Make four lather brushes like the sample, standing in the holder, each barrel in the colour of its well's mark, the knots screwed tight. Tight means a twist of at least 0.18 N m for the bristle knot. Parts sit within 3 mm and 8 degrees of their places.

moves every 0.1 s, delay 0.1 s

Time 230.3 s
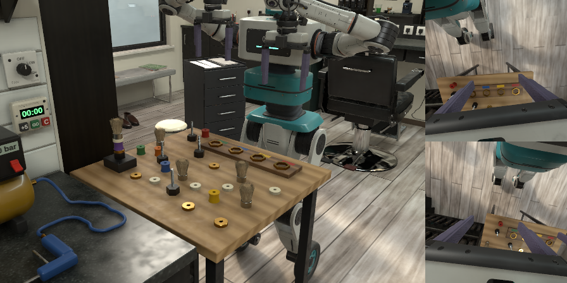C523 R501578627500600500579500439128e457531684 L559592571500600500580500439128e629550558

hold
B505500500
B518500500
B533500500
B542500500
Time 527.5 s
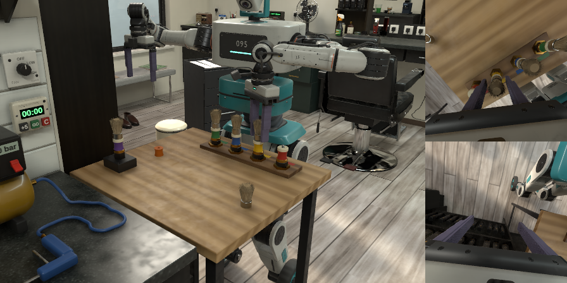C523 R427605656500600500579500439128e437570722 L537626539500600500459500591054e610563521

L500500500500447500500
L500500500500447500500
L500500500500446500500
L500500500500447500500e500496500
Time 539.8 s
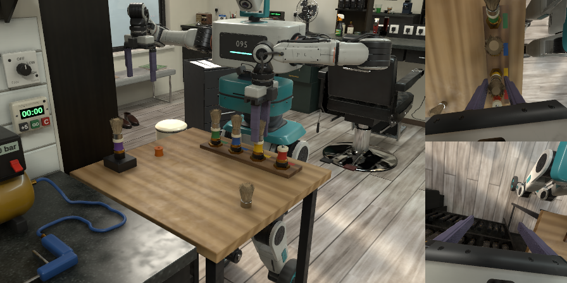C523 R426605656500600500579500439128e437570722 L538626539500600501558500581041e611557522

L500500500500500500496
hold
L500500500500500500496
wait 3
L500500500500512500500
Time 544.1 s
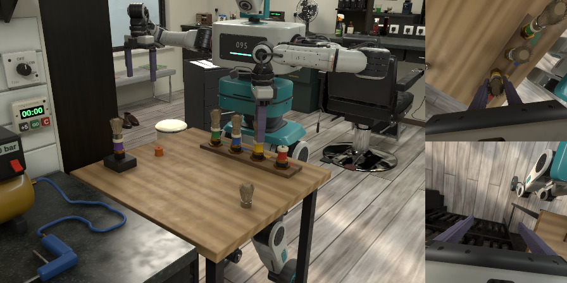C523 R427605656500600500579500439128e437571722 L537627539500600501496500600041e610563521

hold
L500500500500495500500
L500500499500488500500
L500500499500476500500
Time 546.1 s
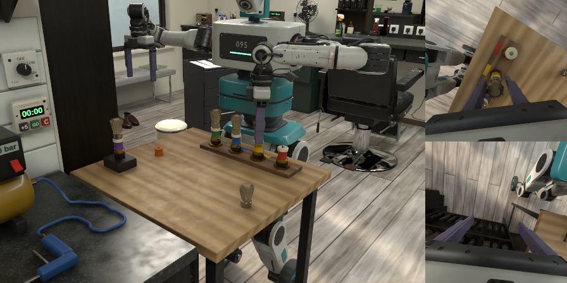C523 R427605656500600500579500439128e437571722 L537627538500600500501500400054e610560521

L500499501500447500500e499497500
L500500500500447500500
L500500499500447500500
L500500500500447500500
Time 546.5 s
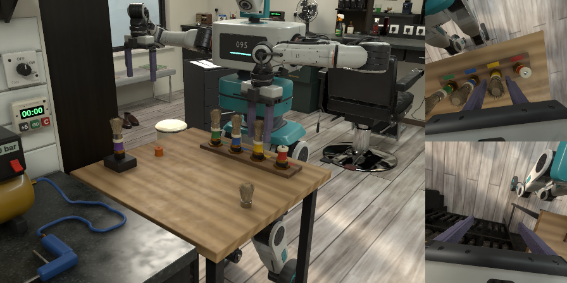C523 R427605656500600500579500439128e437571722 L537627538500600499574499432054e610559521

L500501500500447500500e500497500
L500500500500447500500e501496500
L500499500500447500500e501497500
L500499501500447500500e501497500
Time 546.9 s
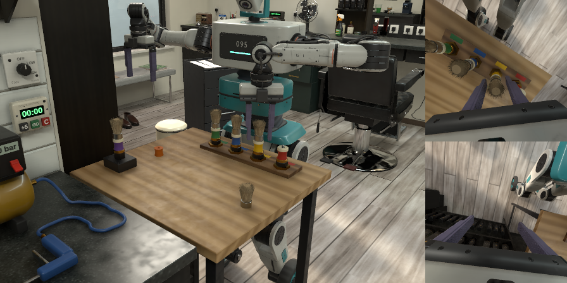C523 R426605656500600500579500439128e437571722 L538627539501600500600499507054e610558521

L500500501500447501500e501497501
L500500500500453501500
L500500500500464500500
L500499500500477500500
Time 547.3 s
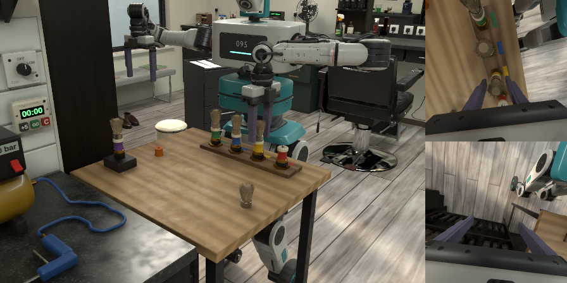C523 R427605656500600500579500439128e437571722 L538627539500600500574500568054e610557522

L500500500500490500500
hold
hold
L500500500500501500496
hold
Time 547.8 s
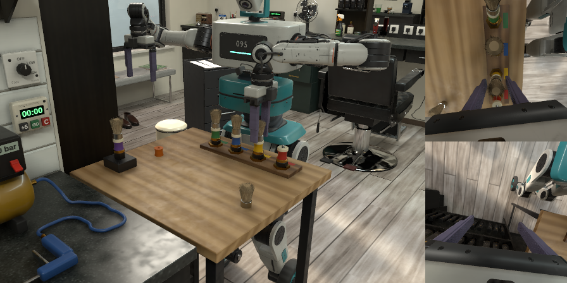C523 R427605656500600500579500439128e437571722 L537626539500600500558500582054e610557522

hold
L500500500500500500496
hold
L500500500500500500496
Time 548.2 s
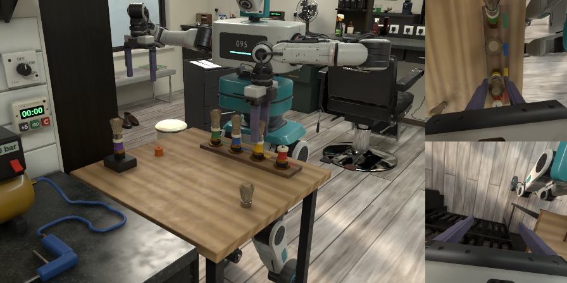C523 R426605656500600500579500439128e437571722 L538626539500600500558500581046e610557522

hold
L500500500500500500496
hold
L500500500500500500496
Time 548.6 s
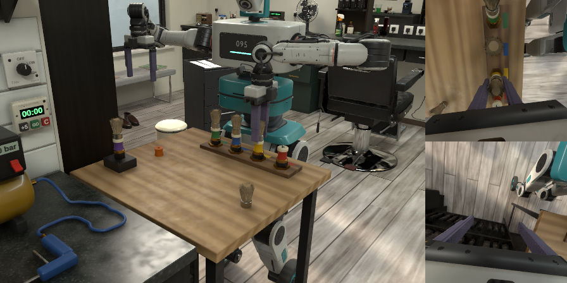C523 R426605656500600500579500439128e437571722 L538626539500600500558500581038e610557522

hold
L500500500500500500496
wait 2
L500500500500512500500
L500500500500526500500
L500501500500538500500
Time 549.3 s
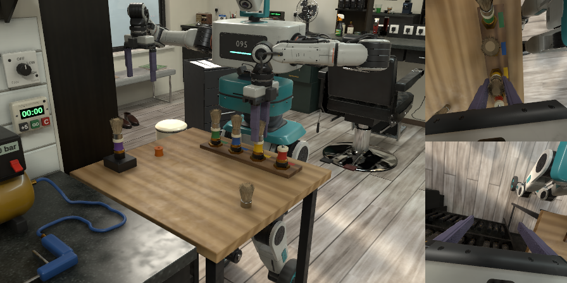C523 R426605656500600500579500439128e437571722 L538626539500600500568500573037e610557522

L500501500500547500500e500500500
L500501500500551500500e500499501
L501501500500552500500e500501501
L501501500500552499500
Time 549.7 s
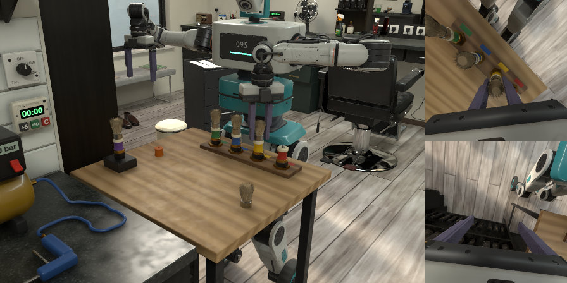C523 R427605656500600500579500439128e437571722 L537627539500600500599500511037e610558522

L501501500500553499500
L501501501500553499500
L501501500500552499500e499501499
L501501500500552499500e499499500
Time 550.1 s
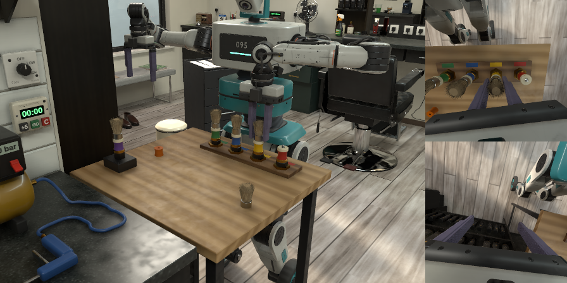C523 R426605656500600500579500439128e437571722 L537627539500600500577500436037e610559521

Re500500500 L500501499500552500500e500501500
L500501499500552500500e500503500
L500501499500552500500e499503499
L500501500500552500500e499503499
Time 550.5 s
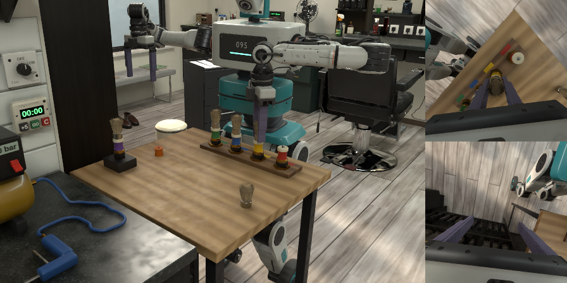C523 R426605656500600500579500439128e437571722 L537627538500600500518500402037e610560521

L500502501500552500500e499501500
L500502501500552500500e500502500
L500501500500553500500e500502500
L500501500500553500500e500501500
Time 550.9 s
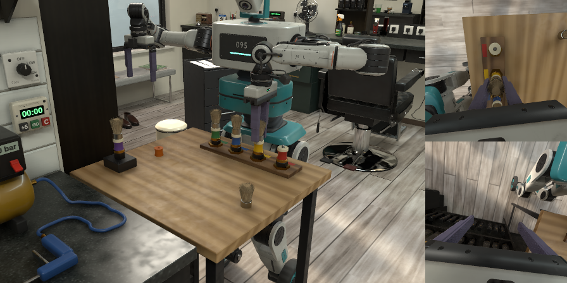C523 R426605656500600500579500439128e437571722 L537627539500600500434500425037e610561521

L500501500500552500500e500501500
L500501500500552500500
L500501500500552500500
L500501500500552500500
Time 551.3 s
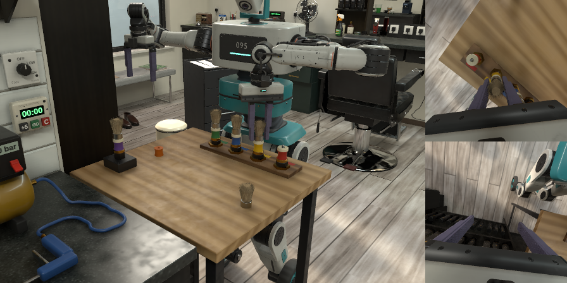C523 R426605656500600500579500439128e437571722 L537627539500600500400500495037e610561521

L501501499500552500500
L500500499500552500500e501500500
L500500499500552500500e500498500
L500500500500552500500e499500500
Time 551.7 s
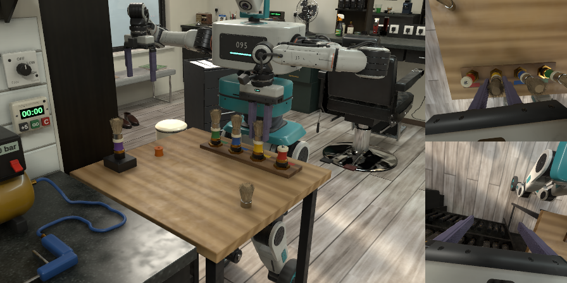C523 R426605656500600500579500439128e437571722 L537627539500600500426500567037e610562521

L500500500500551500500e500501500
L500500500500543500500
L500500499500531500500
L500500499500517500500
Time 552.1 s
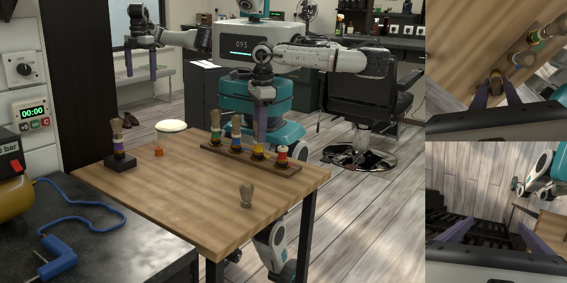C523 R427605656500600500579500439128e437571722 L537627539500600500486500599037e610563521

hold
hold
L500500500500500500517
hold
hold
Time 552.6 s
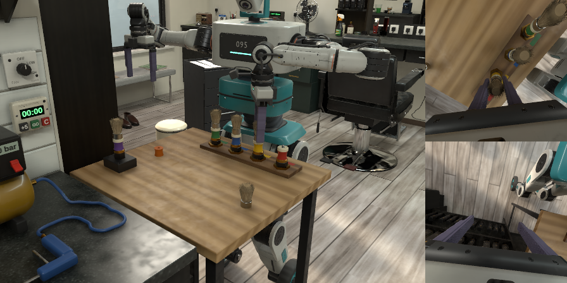C523 R426605656500600500579500439128e437571722 L537627539500600501496499600037e610563521

hold
hold
hold
L500500500500499500500
L501500500500492500500
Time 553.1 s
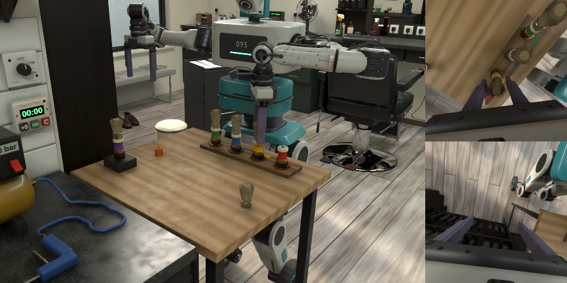C523 R426605656500600500579500439128e437571722 L537627539500600501496499600054e610563521

L501500500500483500500
L500500500500468500500
L500500500500454499500
L500500500500448499500e499495500
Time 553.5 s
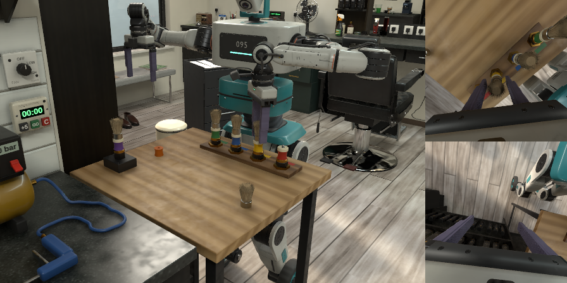C523 R427605656500600500579500439128e437571722 L537627539500600501477499597054e610563521

L500500501500447500500
L500500501499447500500
L500500500500447500500
L499500500500447500500
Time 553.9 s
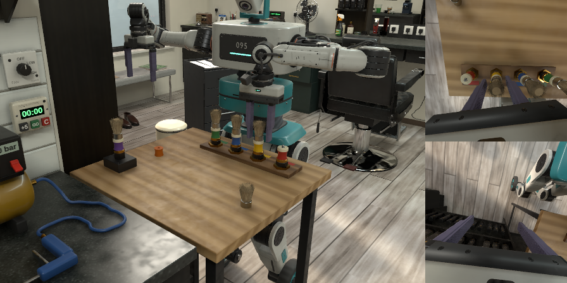C523 R426605656500600500579500439128e437571722 L537627539500600500410500543054e610562521

L499500500500446500500e500496500
L500500500500447500500e500496500
L500500500500447500500e500497500
L500501500500447500500e500497500
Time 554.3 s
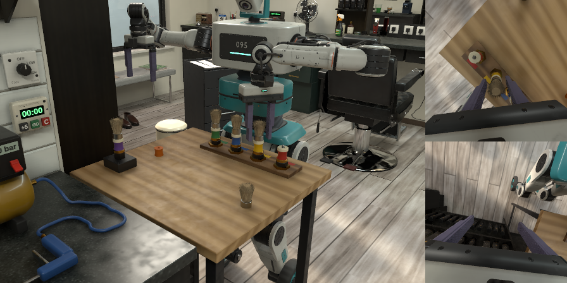C523 R426605656500600500579500439128e437571722 L537627539500600500407500464054e610561521

L500501500500447500500e500498501
L500500500500447500500e500499500
L500499500500447500500e500499500
L501500500500447500500e500498500
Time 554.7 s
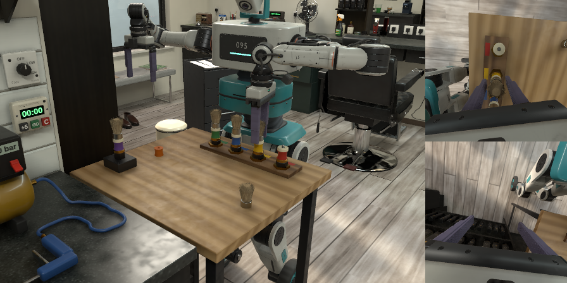C523 R426605656500600500579500439128e437571722 L537627539500600500453499412054e610561521

L501501500500447500500e500498501
L500500500500447500500e500496501
L500500500501447500500
L500499500501447500500
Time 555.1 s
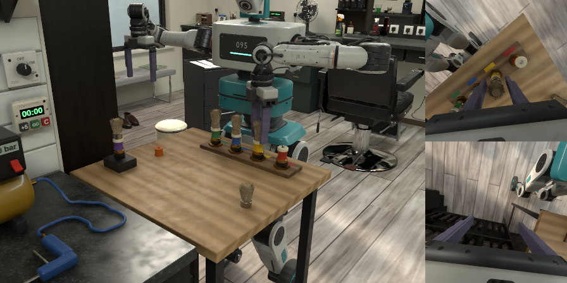C523 R427605656500600500579500439128e437571722 L537627538500600499541499409054e610559522

L500500500500447500500
L500500500500447500500
L500500500500447500500e499496500
L500500500500446500500e499495500
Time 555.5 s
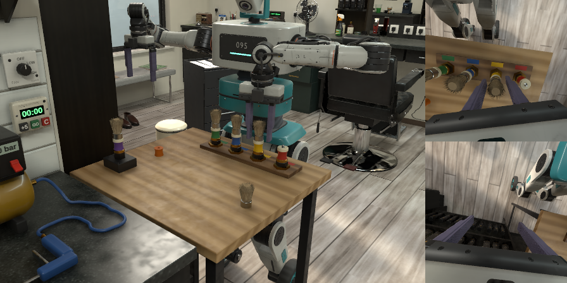C523 R426605656500600500579500439128e437571722 L538627539500600500590500457054e610559522

L500500500500447500500e500497500
L500501500500447500500e500498501
L500500500500449500500e500498501
L500499500500458500500e501499500
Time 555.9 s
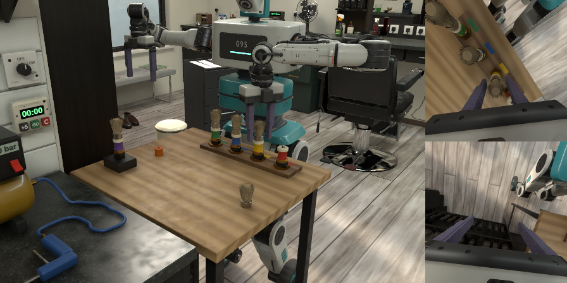C523 R427605656500600500579500439128e437571722 L538627539501600500589499546054e610558522

L500499500500470501500e501498501
L500501500500484501500
hold
hold
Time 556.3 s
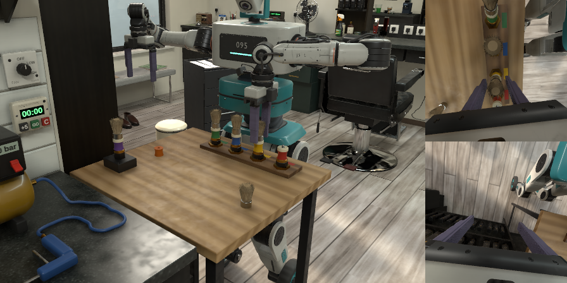C523 R427605656500600500579500439128e437571722 L538627539500600500558500581054e611557522

L500500500500501500495
hold
hold
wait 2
L500500500500500499495
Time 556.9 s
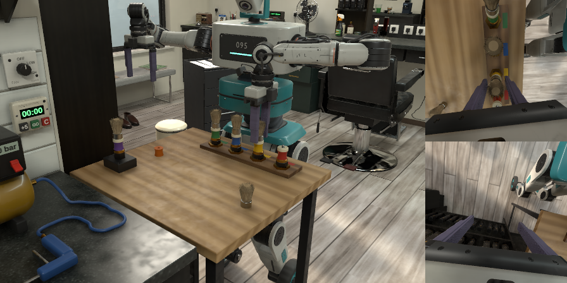C523 R426605656500600500579500439128e437571722 L538627539500600500558500581049e611557522

hold
L500500500500500500495
hold
L500500500500500500495
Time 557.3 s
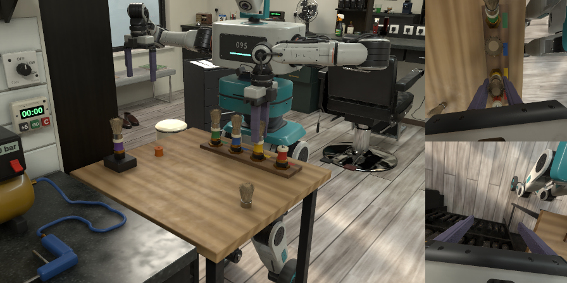C523 R426605656500600500579500439128e437571722 L538627539501600500558499581039e610557522

hold
L500500500500500500495
hold
hold
L500500500500508500500
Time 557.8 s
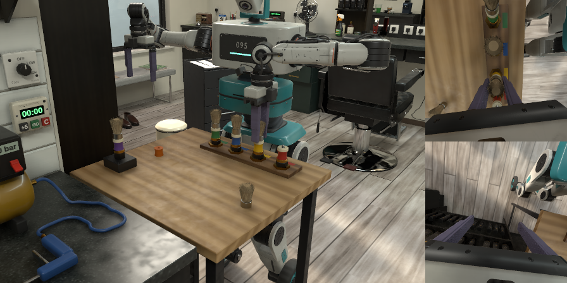C523 R427605656500600500579500439128e437571722 L538627539501600500558499581037e610557522

L500500500500518500500
L500501500500528500500
L500500500500534500500
L500500500500537500500
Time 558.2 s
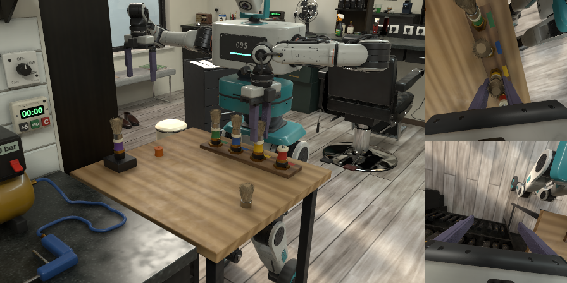C523 R426605656500600500579500439128e437571722 L538627539501600500581500558037e610558522

L501500500500537500500e501500500
L501500500500537500500e501499500
L500500501500538500500
L500500501500538499500
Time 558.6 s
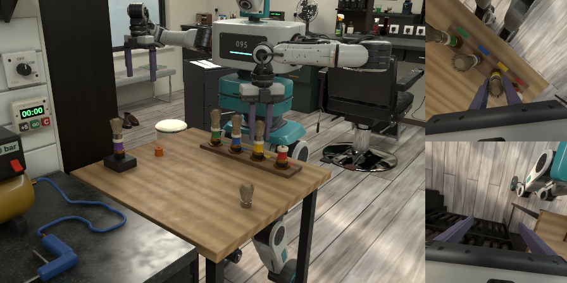C523 R426605656500600500579500439128e437571722 L538627539500600500600500506037e611558522

L500500500500537499500
L500501500500537500500
L500501500500537500500e500499500
L499501500500537500500
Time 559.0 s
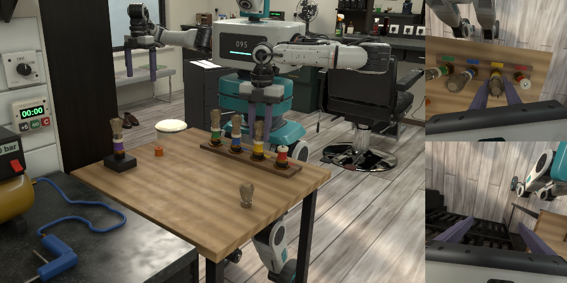C523 R427605656500600500579500439128e437571722 L538627539500600500587500451037e610560521

L499501500500538500500
L500501501500538500500
L500501501500537500500
L501501501501537500500
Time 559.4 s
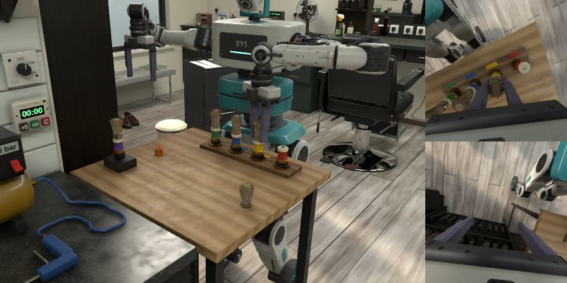C523 R427605656500600500579500439128e437570722 L537627538500600499552499415037e610560521

L501501500501537500500e501499501
L501501501500537500500
L500501501500538500500
L500501501501538500500
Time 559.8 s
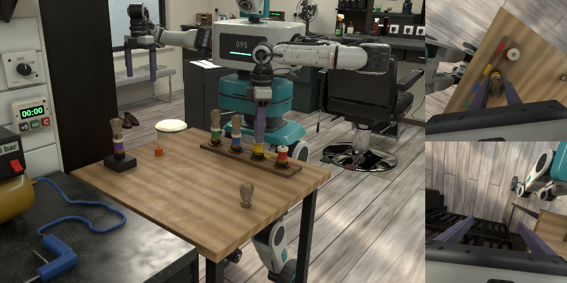C523 R426605656500600500579500439128e437571722 L537627538500600499491499400037e610560521

L500501501501536500500
L501501501500530500500
L501501500500523499500
L501501500500514499500
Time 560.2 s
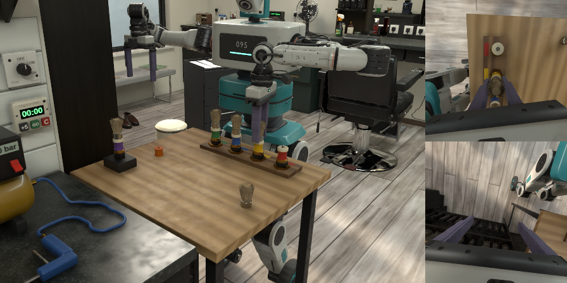C523 R426605656500600500579500439128e437571722 L537627539499600499446499416038e610561521

hold
hold
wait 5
L500501500500501500524
hold
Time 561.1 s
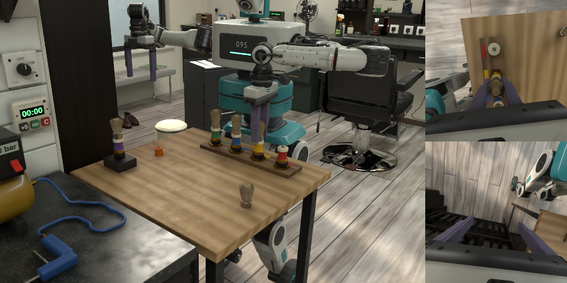C523 R426605656500600500579500439128e437571722 L537627539500600499440500420038e610561521

hold
hold
hold
hold
L500496500500498500500
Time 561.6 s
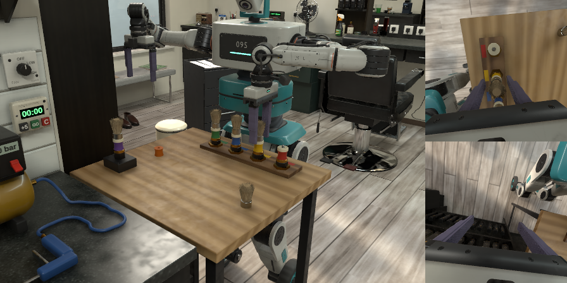C523 R427605656500600500579500439128e437571722 L537627539500600499439500421062e610562521

L500492500500495500500
L500487500500492500500e501491501
L500482501500488500500
L500477502500485500500
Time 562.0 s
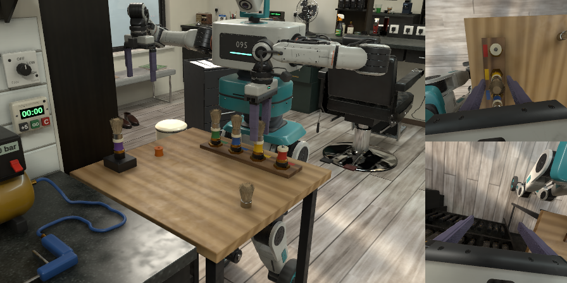C523 R427605656500600500579500439128e437571722 L537624539500600499445500417062e610560521

L501474501500484500500
L500474499500483500500
L499476496500483500500
L498483488500483500500
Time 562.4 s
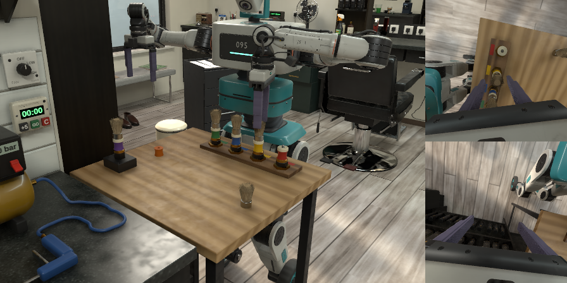C523 R427605656500600500579500439128e437571722 L537613539500600499466499406062e610555522

L496491479501483500500
L495498471501483500500
L493502466500483500500e497499499
L492503464499483500500e494498499
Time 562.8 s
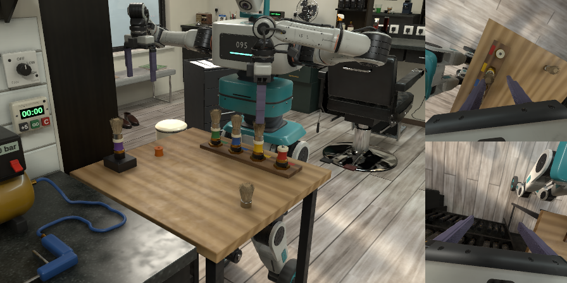C523 R427605656500600500579500439128e437571722 L536608530500600500492500400062e610554522

L492503464499483500500e492500498
L493504464499483500500e492501498
L493505464499483500500
L492505465499483500500
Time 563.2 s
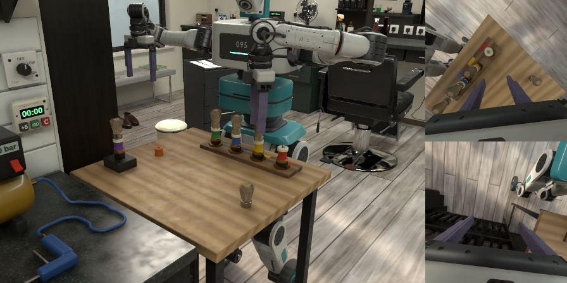C523 R426605656500600500579500439128e437571722 L533610514500600500519500402062e606553521

L491505466499483500500
L491504467499483500500
L492503467499483500500
L492504467499483501500
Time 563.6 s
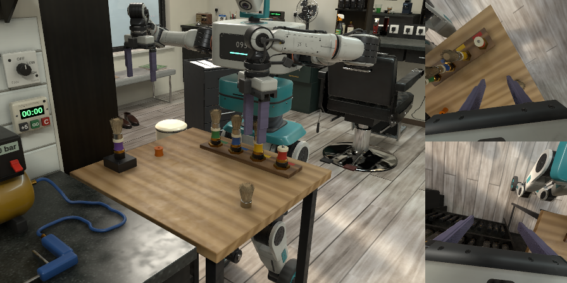C523 R426605656500600500579500439128e437571722 L529612499501600500544500410062e600554520

L492505466499483501500
L492506465499483500500e478499499
L492507466499483500500e475499499
L492509469499483500500
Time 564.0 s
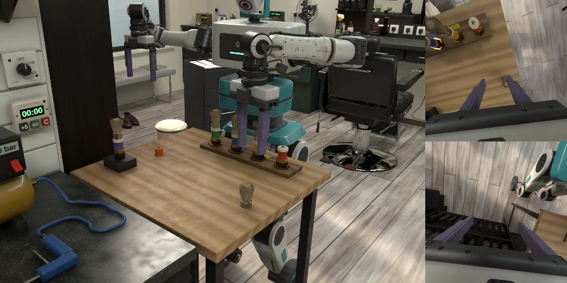C523 R427605656500600500579500439128e437571722 L526614484501600500566500425062e591555519

L493515474499483500500
L494523480499483500500
L495530486499483500500
L496537493499483501500
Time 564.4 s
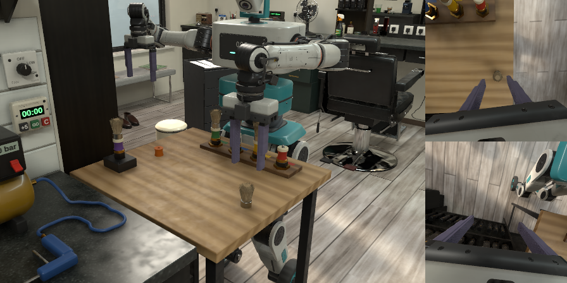C523 R426605656500600500579500439128e437571722 L523621473501600501583500445062e581558519

L498540498499483501500
L501538500499485500500e503514499
L502532501499487500500
L501522501500491500500
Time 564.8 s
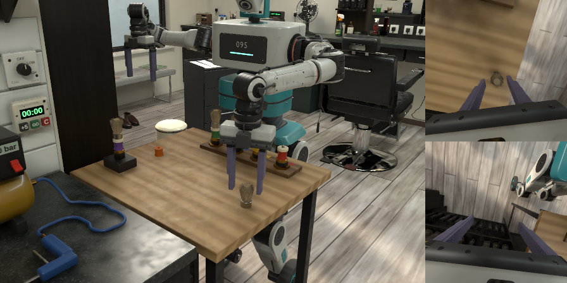C523 R427605656500600500579500439128e437571722 L522636471500600500594500465062e580565519

L501513501500495500500
L500505501
hold
L500500500
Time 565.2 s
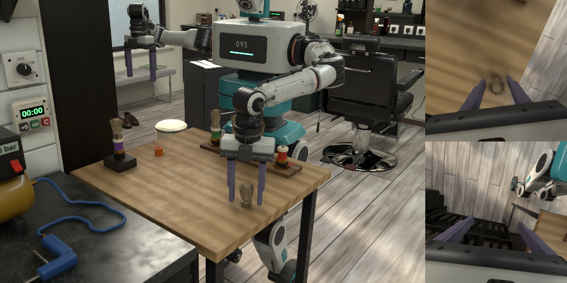C523 R426605656500600500579500439128e437571722 L522644472501600500597499476062e580568519

hold
hold
L500502500
L501505500
L501506500
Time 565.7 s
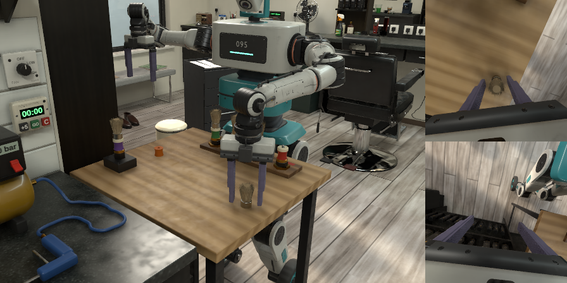C523 R427605656500600500579500439128e437571722 L522645472501600500597499476062e580568519

L501506500
hold
hold
L500500500500500500493
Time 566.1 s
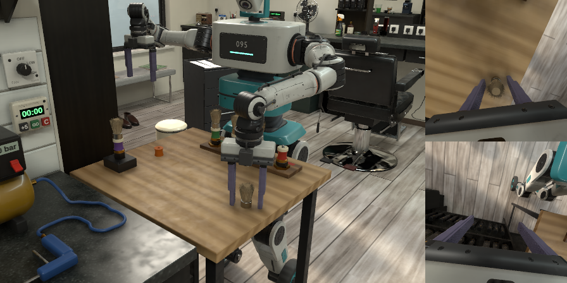C523 R426605656500600500579500439128e437571722 L523647472501600500597499476062e580570519

hold
hold
hold
L500500500500500500493
hold
